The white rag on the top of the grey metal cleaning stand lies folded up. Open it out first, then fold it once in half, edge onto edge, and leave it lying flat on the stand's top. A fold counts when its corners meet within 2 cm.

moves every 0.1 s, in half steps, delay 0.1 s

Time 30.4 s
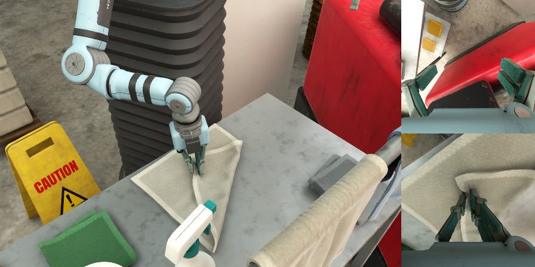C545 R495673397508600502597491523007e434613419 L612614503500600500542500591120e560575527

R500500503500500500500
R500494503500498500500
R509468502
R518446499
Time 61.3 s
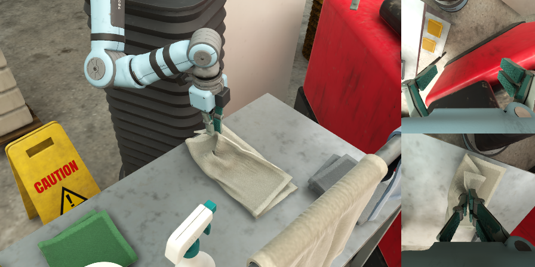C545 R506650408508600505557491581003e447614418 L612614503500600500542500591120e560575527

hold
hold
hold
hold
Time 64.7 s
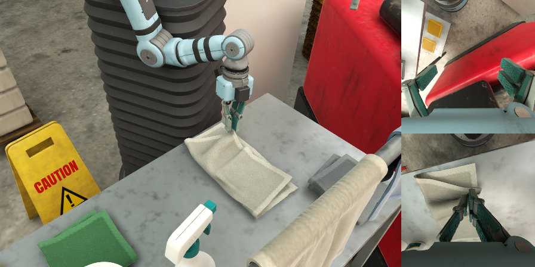C545 R520667426494599486589511545003e472625458 L612614504500600500542500591120e560575527

R520512478502506510500
R518510481502506510500
R512506489
R504502495500502500500
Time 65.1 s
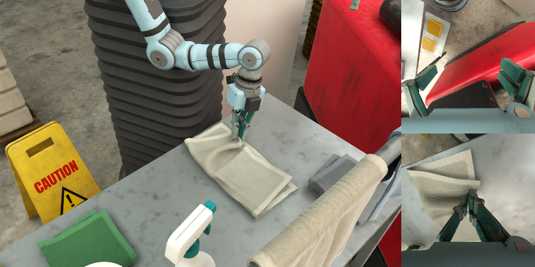C545 R524670422486598489590517541003e478623453 L612614503500600500542500591120e560575527

hold
hold
hold
R493500512502488501500
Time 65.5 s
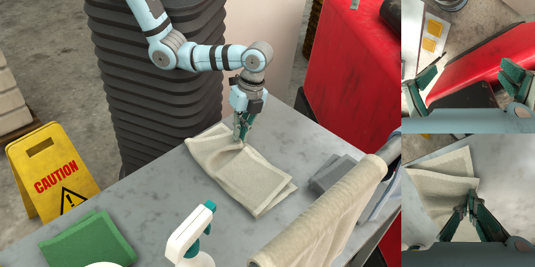C545 R524670422487599489590517540003e478623453 L612614503500600500542500591120e560575527

R483500525503478503500
R478500531503472503500
R476500530505472504500
R475502531503470505500
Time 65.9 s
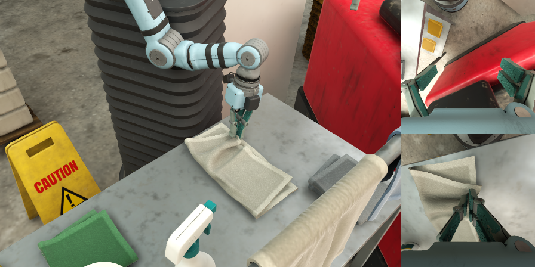C545 R521670426488599489583517554003e474625458 L612614503500600500542500591120e560574527

R477502528503472505500
R486502517503482503500
R495500506
hold
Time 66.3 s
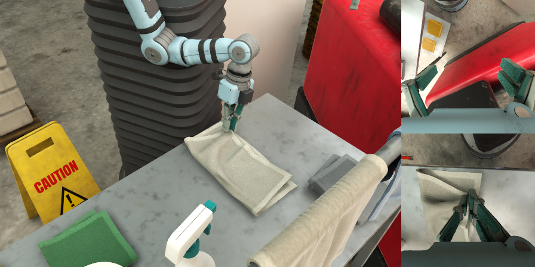C545 R517670431487599489573517567003e471625463 L612614504500600500542500591120e560574527

R500500500
R501500498500502500500
R510498488498510499500
R519498477497520497500
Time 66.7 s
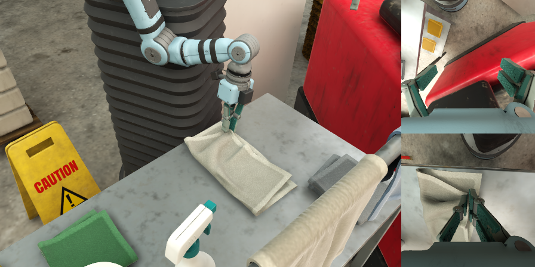C545 R517670431487599489573517566003e472625462 L612614503500600500542500591120e560575527

R525498469497526497500
R526498467497526497500
R526498467497526497500
R524498470495524496500
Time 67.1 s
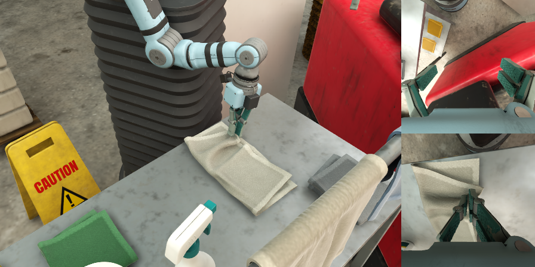C545 R522670425486598489584517552003e477623455 L612614503500600500542500591120e560575527

R515498481
hold
R500498500
hold
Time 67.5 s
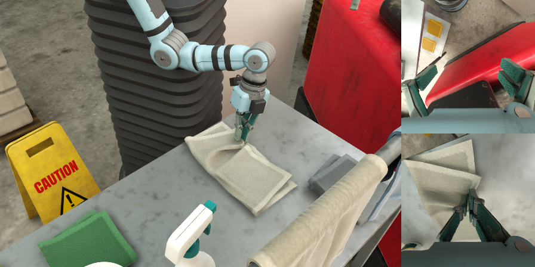C545 R525670421487598489588517544003e479622452 L612614503500600500542500591120e560575527

R500500500500502500500
R500500500500502500519
R507500503498500499500
R510496510497500497528
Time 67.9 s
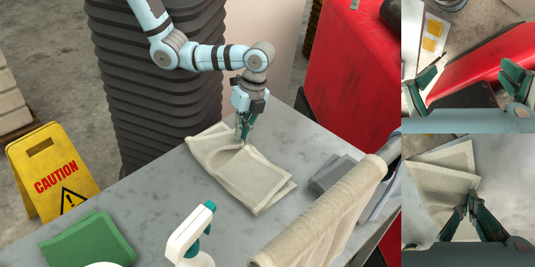C545 R526670422487598488588517543015e479622453 L612614503500600500542500591120e560575527

R496474520491502492500
R477450528484508487500
R471456523486530486500
R479480514491552485503
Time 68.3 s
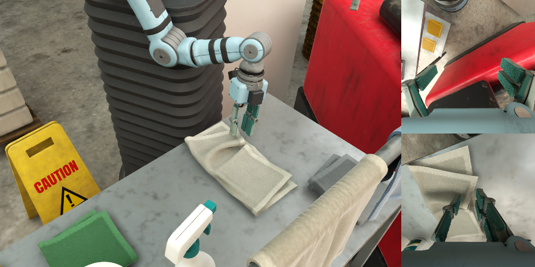C545 R523662426494598481593513535033e475624462 L612614504500600500542500591120e560574527

R485496506495566483500
R487500503497568482500
R487502503499568482500
R487502503499566482503
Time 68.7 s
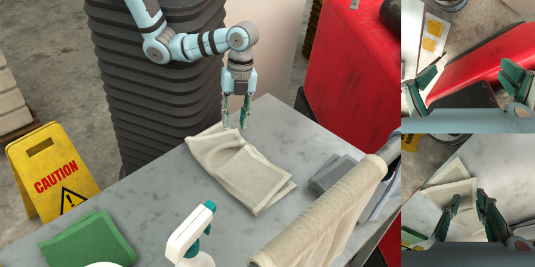C545 R521662427497598481600502494036e471625463 L612614503500600500542500591120e560575527

R488502506499566482500
R488502506499566482500
R485502506501568483500
R486502504504566483504
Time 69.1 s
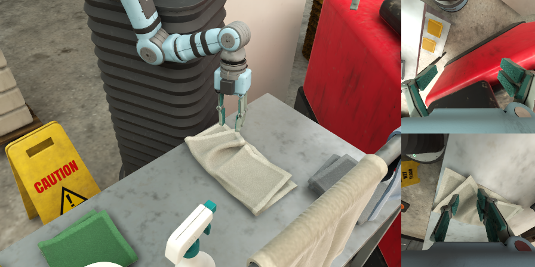C545 R518662428502598481582488444039e466626464 L612614504500600500542500591120e560574527

R488502506504566483500
R489502504504568483500
R488502506504568483500
R487502503505564484500
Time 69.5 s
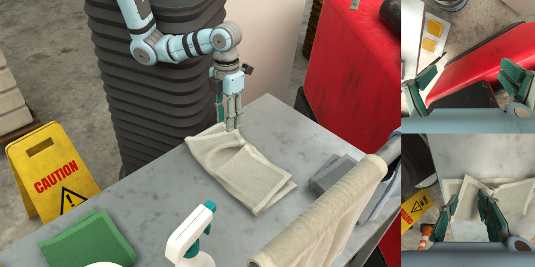C545 R516663429505598482550482415043e462627465 L612614503500600500542500591120e560575527

R492502501503540490500
R497500500
hold
hold
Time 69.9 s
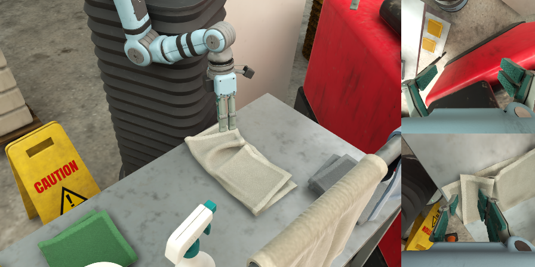C545 R514663429507598483527481406043e460627465 L612614503500600500542500591120e560575527

R496518499506500502500
R491534495511500506500
R492542494512498507500
R495538496512496504500
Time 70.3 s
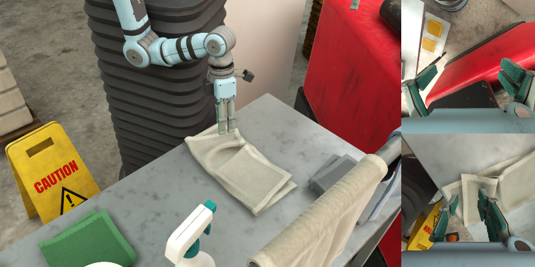C545 R513668429504599487528486405043e459628460 L612614504500600500542500591120e560575528

R498526499509496502500
R500514500
R502504501500498500500
R500500503500498500491
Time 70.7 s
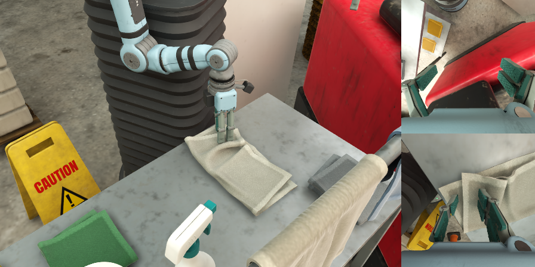C545 R513673428503600492531492405043e458628458 L612614503500600500542500591120e560575528

R502498501
R502500501500502500490
R503500500500500500489
R504500501500498500490
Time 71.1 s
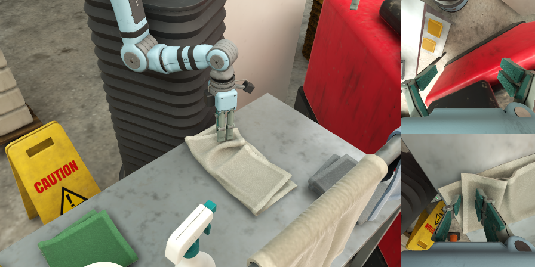C545 R514673428503600492531492405023e459628458 L612614503500600500542500591120e560575527

R503500503500500500490
R503500503500502500490
R502500501500500500493
R503500500500498500495
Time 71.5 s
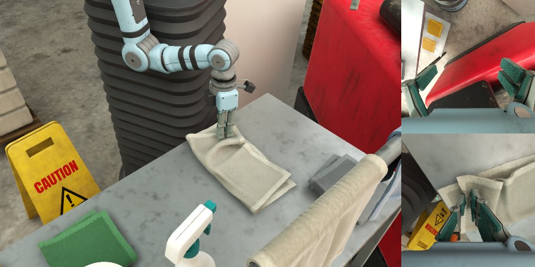C545 R514673429503600492531492405006e459628458 L612614504500600500542500591120e560575527

R503500500500500500500
hold
R502500501
R500494503498498499490
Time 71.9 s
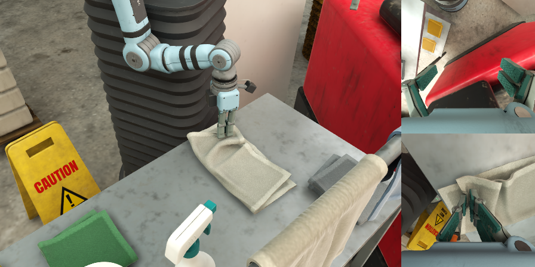C545 R515673429503600492531492405006e460628458 L612614503500600500542500591120e560575527

R491468505
R481446508498498499500
R482458506498500499500
R493484502
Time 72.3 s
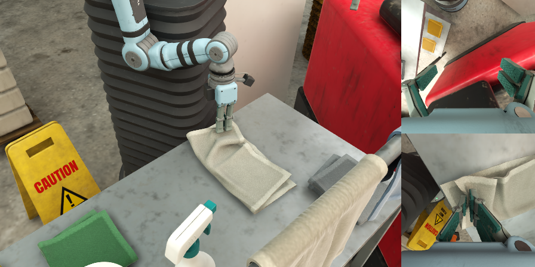C545 R512665430505599491532490406005e458628460 L612614503500600500542500591120e560574527

hold
hold
R500500500
hold
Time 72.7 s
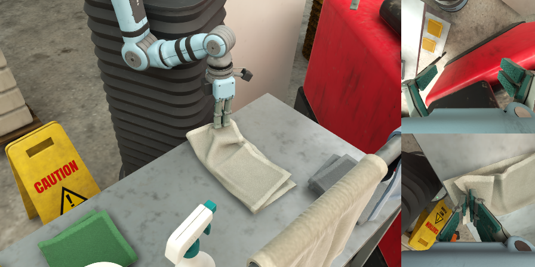C545 R512665430504599491531490406005e459628459 L612614503500600500542500591120e560575527

R493498499500494500500
R484494500498482499500
R477492500497474497500
R474492497496470499500
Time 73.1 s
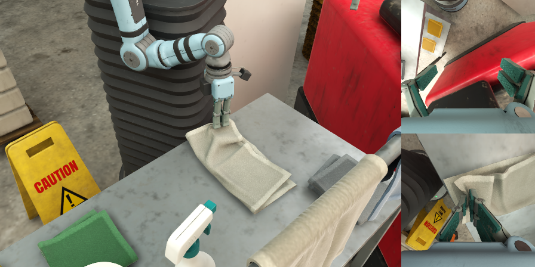C545 R510664430506599490541488409005e455628459 L612614503500600500542500591120e560575527

R474494497497470500500
R476494498497470500500
R476492498496470499500
R476492498496470499500
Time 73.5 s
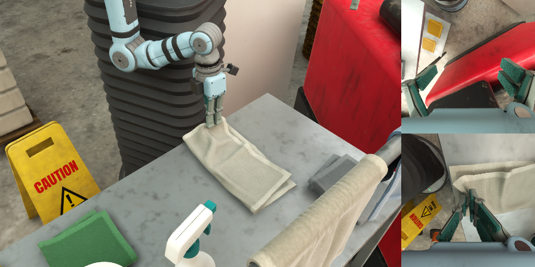C545 R505662429509599489559486420005e448628458 L612614503500600500542500591120e560574528

R480494499497476500500
hold
R497500500
R500500500
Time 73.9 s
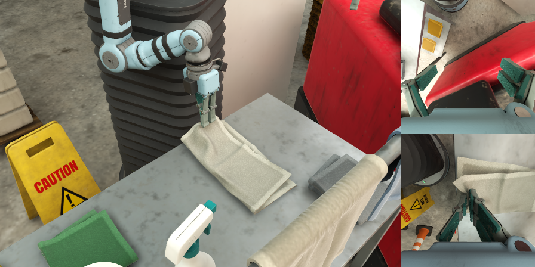C545 R502661429510599489567485427005e445628456 L612614503500600500542500591120e560575528

hold
hold
R512508510500504500500
R526518519503510500500
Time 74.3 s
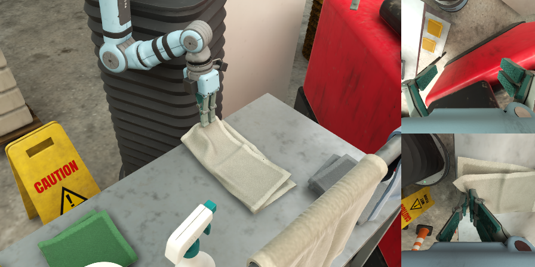C545 R503662430510599489566485426005e446628457 L612614503500600500542500591120e560575527

R530524520503512503500
R527526514503510503500
R518530509504508501500
R511530506504506501500
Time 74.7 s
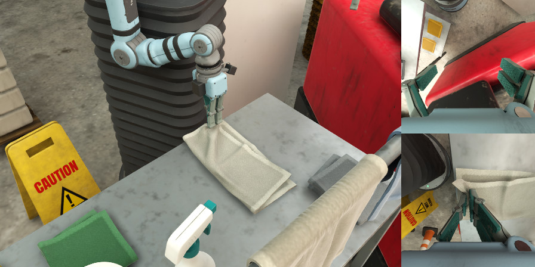C545 R508667433507599491561488422005e452628463 L612614504500600500542500591120e560575527

R506520502503504500500
hold
hold
hold
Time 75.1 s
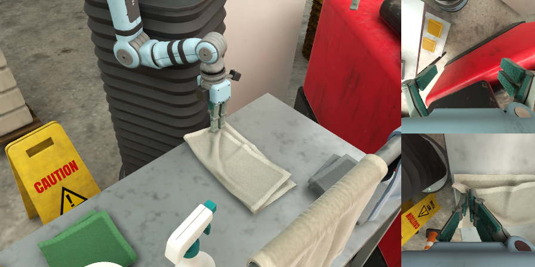C545 R509670433507599492559489420005e452628463 L612614503500600500542500591120e560575527

R495500506500500500521
R491494511500500497531
R494460508496500492500
R500430500494494488520
